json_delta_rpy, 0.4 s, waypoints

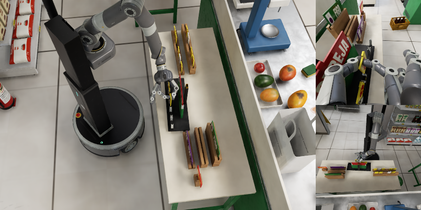R 206 -509 149, -35 -71 -61, -86 51 -10, 0, tips 0 -28 175, 30 103 172, 0 -6 164, -30 103 172. Base. Camera -464 -1206 1798, 31 37 -87, 75 -66 -1

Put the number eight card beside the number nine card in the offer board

{"arm": {"position": {"x": 0.3, "y": 0.2, "z": -11.3}, "rotation": {"roll": -1.0, "pitch": -0.5, "yaw": 0.5}, "thumb": {"thumb_x": 0.0, "thumb_y": 16.2, "thumb_z": -6.0}, "index": {"index_x": 0.0, "index_y": 0.1, "index_z": -0.1}, "middle": {"middle_x": 0.0, "middle_y": -12.1, "middle_z": -8.3}, "ring": {"ring_x": 0.0, "ring_y": 0.1, "ring_z": -0.1}}}
